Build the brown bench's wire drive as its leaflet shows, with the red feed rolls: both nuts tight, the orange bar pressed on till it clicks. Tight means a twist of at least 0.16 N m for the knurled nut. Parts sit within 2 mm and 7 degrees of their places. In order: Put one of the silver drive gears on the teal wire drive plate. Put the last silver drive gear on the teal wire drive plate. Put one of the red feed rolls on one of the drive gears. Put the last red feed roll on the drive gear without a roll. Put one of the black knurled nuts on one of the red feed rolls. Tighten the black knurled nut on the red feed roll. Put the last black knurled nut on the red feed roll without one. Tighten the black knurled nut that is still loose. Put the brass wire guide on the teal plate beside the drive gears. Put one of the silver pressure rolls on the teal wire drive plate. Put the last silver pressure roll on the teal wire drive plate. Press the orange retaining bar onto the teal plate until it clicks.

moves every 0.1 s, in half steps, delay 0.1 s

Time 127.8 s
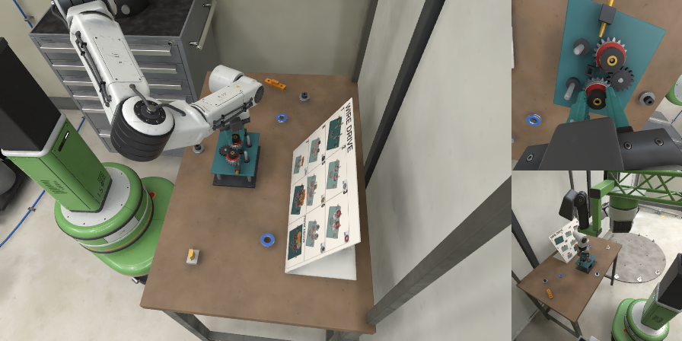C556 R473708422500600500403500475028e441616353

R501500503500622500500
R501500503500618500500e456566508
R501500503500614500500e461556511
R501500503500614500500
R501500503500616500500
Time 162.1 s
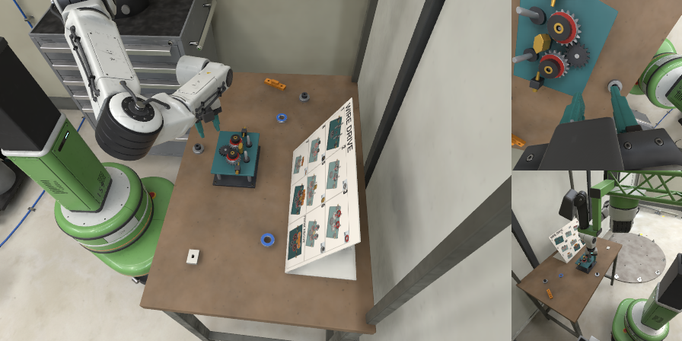C556 R451702426500600500415500448042e439610351

R454560523500434500500e547534534
R463564518500442500500
R469558513500454500500
R477542510499470502500
R484526507499484502500
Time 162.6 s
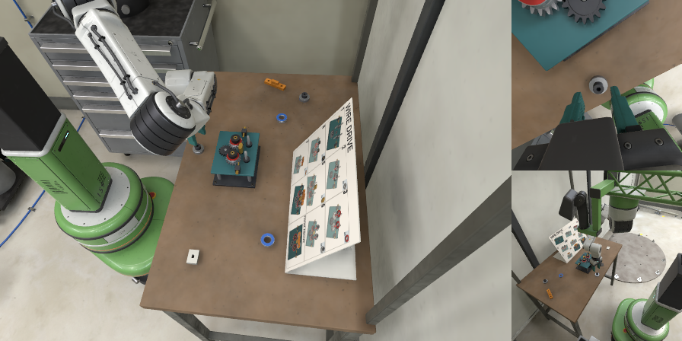C556 R439718431501600500456501410042e450619359

R491512505500492500500
hold
hold
R501502498
R501514498
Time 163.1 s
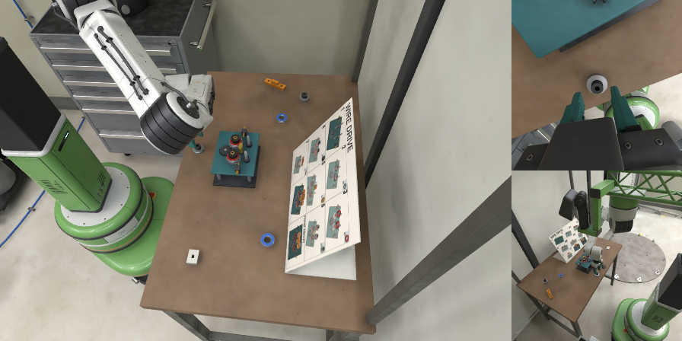C556 R437721433501600500463500407042e452622362

R500526500499502502500
R500534500
R500534500
R500528500
R497518501
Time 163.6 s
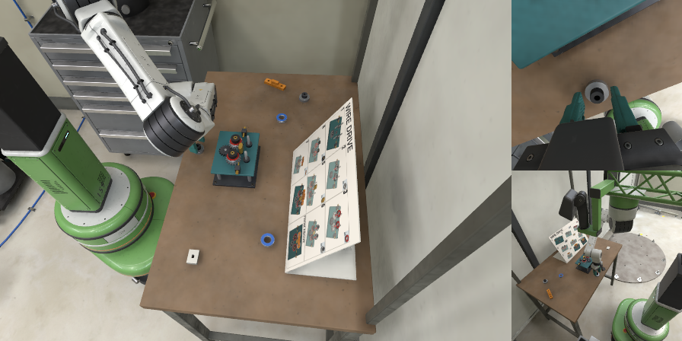C556 R437729432500600500462500407042e452626363

R498508499
hold
hold
R500500500502500501460
R500500500502500501460
R500500500500500500460
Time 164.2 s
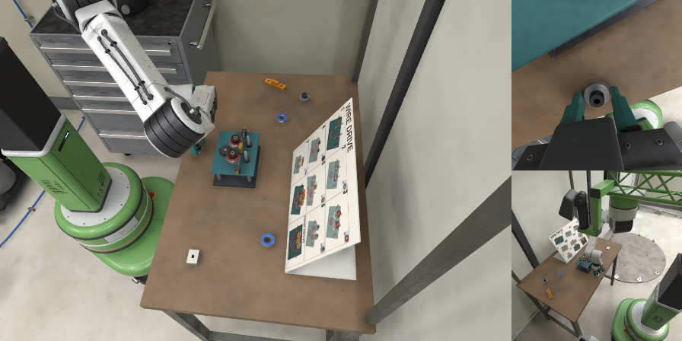C556 R437731432499600500462500407042e452627364

R500500500500500500460
hold
hold
hold
hold
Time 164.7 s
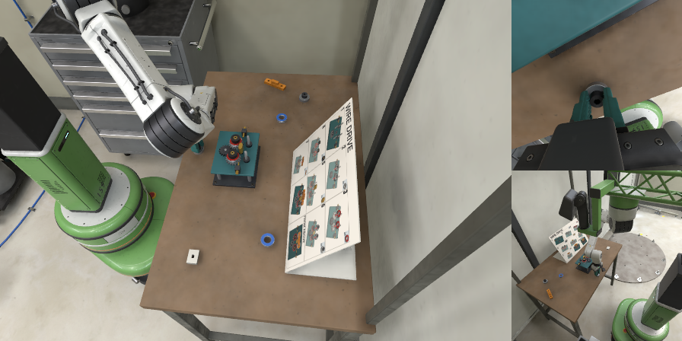C556 R437731432499600500462500407021e452627364

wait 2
R500484500e494494493
R500468500
R503446499
R508430497
R519416490
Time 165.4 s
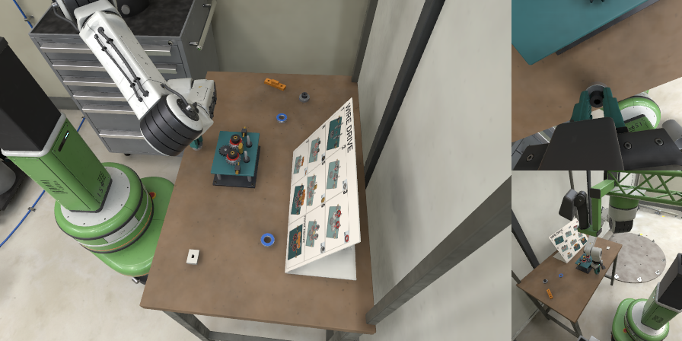C556 R437722432499600500462500407021e452623362

R528410483e506410481
R540410475
R551418469499500497500
R565436461
R576456455
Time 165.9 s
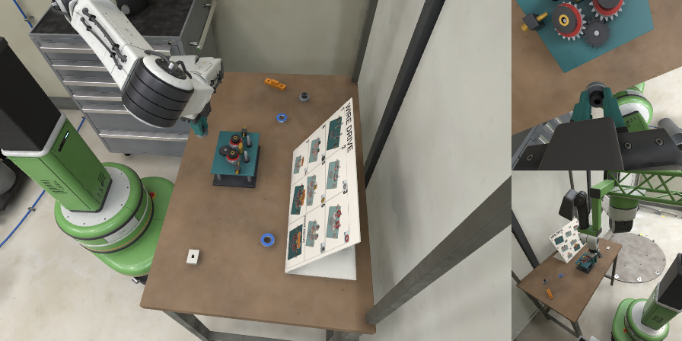C556 R448700426500600500462500407021e453598358

R586476450e484426498
R587490448e467474485
R585498450e469492481
R579500452e484494492
R568502458
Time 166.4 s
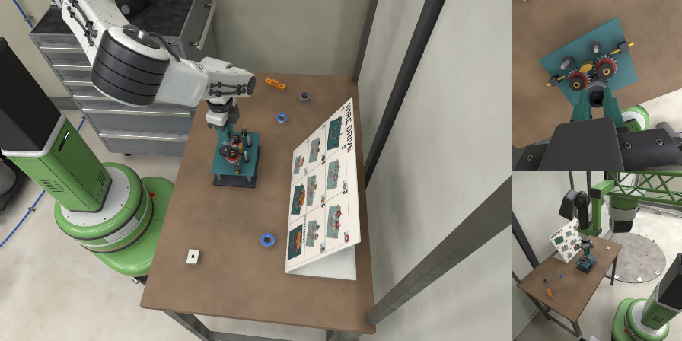C556 R470696413500600500462500407021e448582355

R554504468
R537508478e497514497
R522510487e494520493
R509506493e495516496
Re495506496
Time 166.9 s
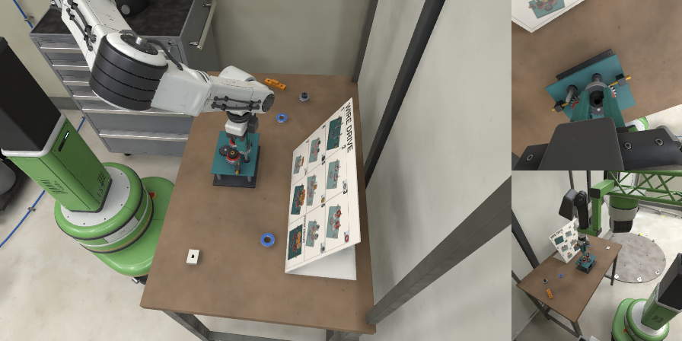C556 R481698406500600500462500407021e447584354

hold
hold
hold
R500502500
R500506500501500503500
R500506500
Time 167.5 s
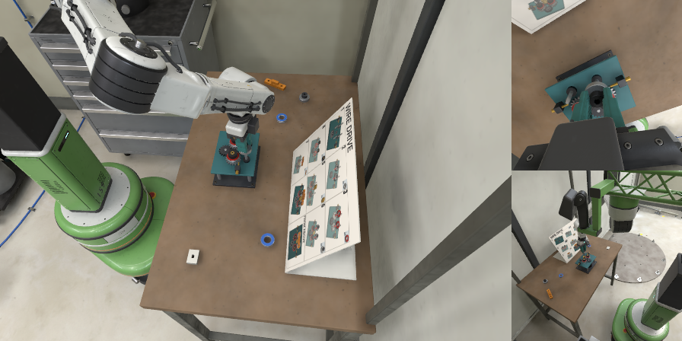C556 R481698406500600500462500407021e446585354

R498506499
R498506499
R500506500
hold
R500502500
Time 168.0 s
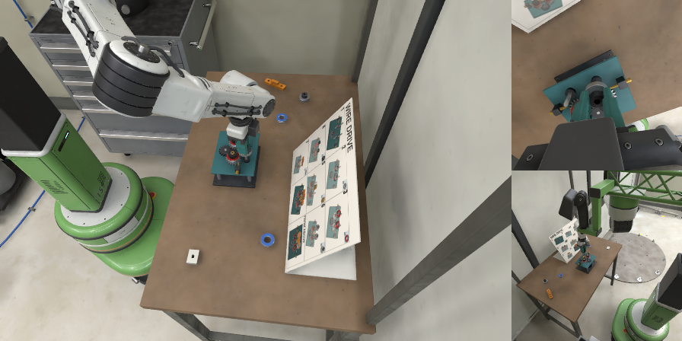C556 R481700405499600500462500407021e447587354

R500502500
R500504500
hold
R499504502
R499506502
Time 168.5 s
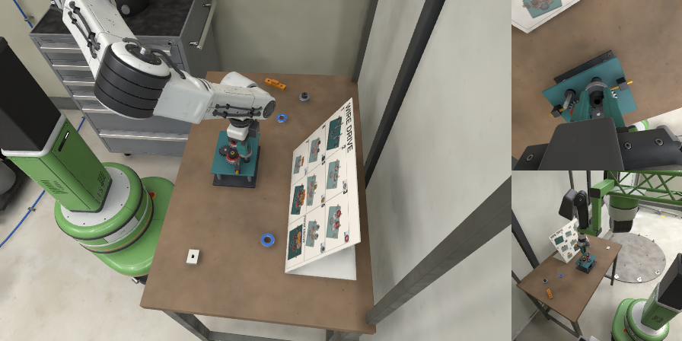C556 R481701405499600500462500407021e447588354

R500508500
R500510500e495516496
R500510500e491526494
R498510499e490528494
R498508499e490522494
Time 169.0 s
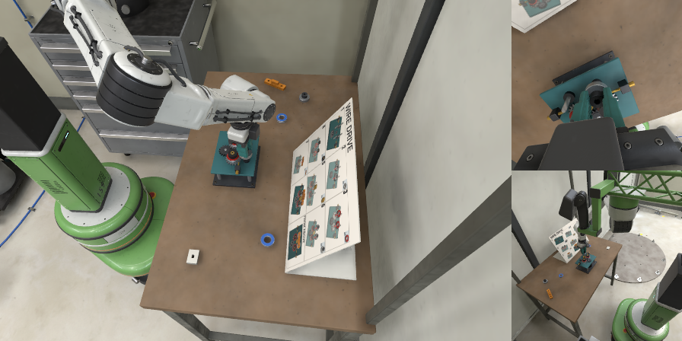C556 R481704406499600500462500407021e446591353

R500510500
R500510500
R500510500
R497510501
R497510501
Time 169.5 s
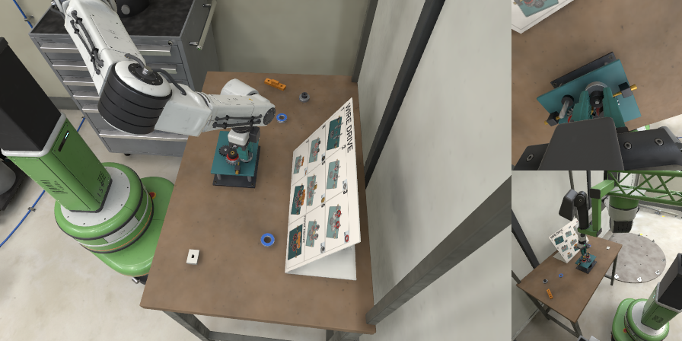C556 R481707405499600500462500407021e445595353

R500510500
R500510500
R500508500
R500504500
hold
R500498500
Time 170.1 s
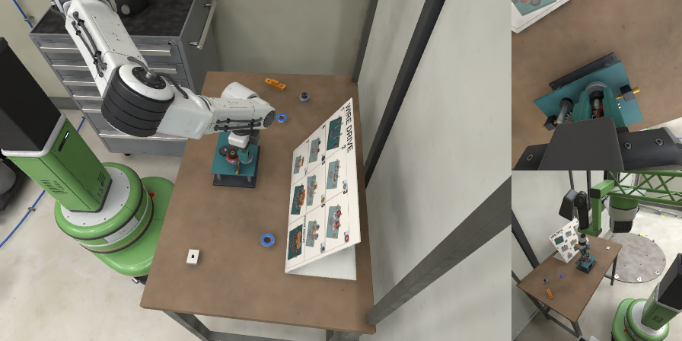C556 R481709406499600500462500407021e446597353

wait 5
R500498500500500500514
R500500500500500500508
hold
hold
hold
R500490500
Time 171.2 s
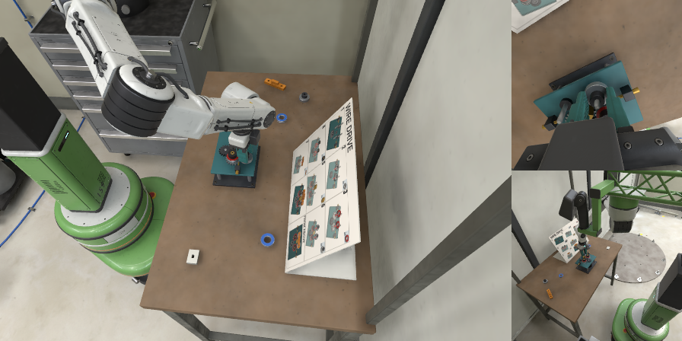C556 R481709406499600500462500407029e446597353

R500474500500500500513
R501452503500498500500
R503432508
R518438531500494500500
R540466563500490500500
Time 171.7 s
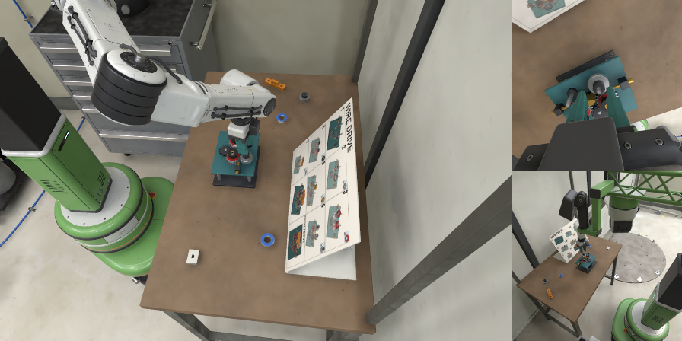C556 R482698407500600500463500407034e445590353

R554494586500488500500
R556510591500486500500
R556518593500484500500
R556522591500484500500
R556526591500484500500
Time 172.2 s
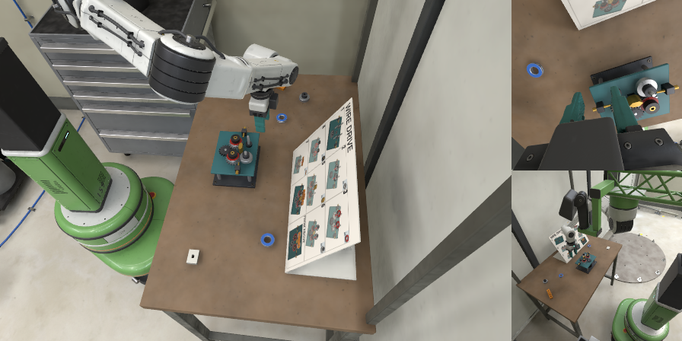C556 R496699429499600500476500403042e464593366

R555528590500482500500
R555530589501482498500
R555532589501482498500
R553532588501480498500
R553532588501480498500
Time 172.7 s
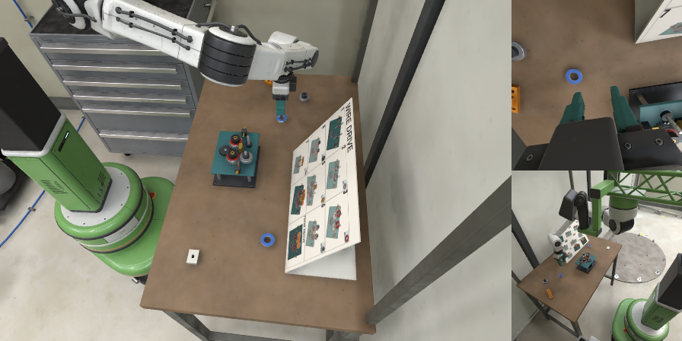C556 R511707453499600500492500400042e480604387

R553532588501482498500
R555532589500484500500
R554532586501486498500
R553532583501486498500
R548528575501488498500
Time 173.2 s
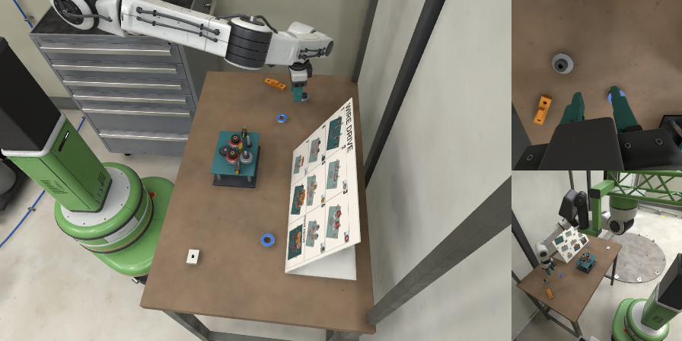C556 R526716477499600500508500400042e489615413

R540522563501490498500
R531516547501494498500
R522512530501496498500
R512506518
hold
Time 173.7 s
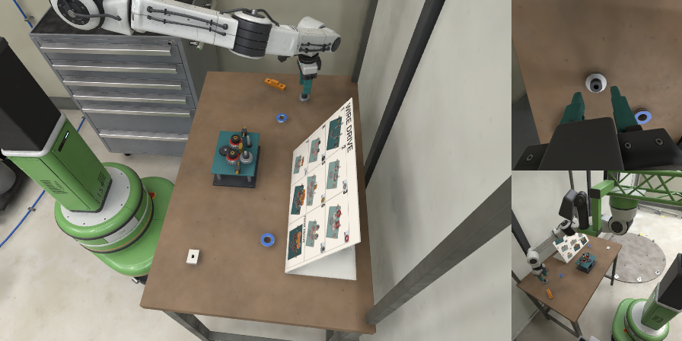C556 R534721490499600500514500401042e489623432

hold
hold
R501514498
R501530496
R499538497499500497500
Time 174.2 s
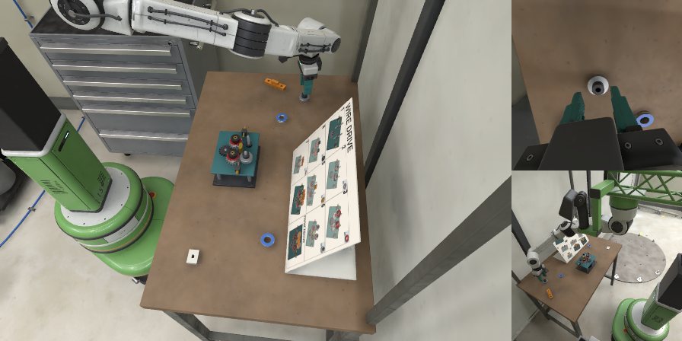C556 R535723490499600500514500401042e489624434

R499536497
R499528497
R498520499
R500510500
hold
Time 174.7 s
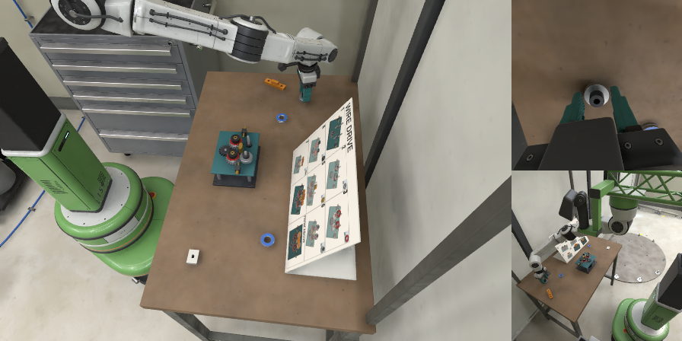C556 R535731490501600500514500401042e487630437

hold
R500498500500500500460
R500498500500500500460
R500498500500500500460
hold
R498500499500500500464
hold
